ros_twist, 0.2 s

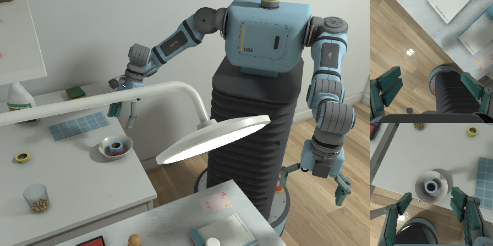R 401 -407 881, 38 -21 -90, -47 -88 0, 85. L 553 212 901, 0 0 -100, 0 -100 0, 120. Camera 1160 95 1507, -76 -27 -59, -33 94 0

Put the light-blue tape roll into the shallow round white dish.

finished: true
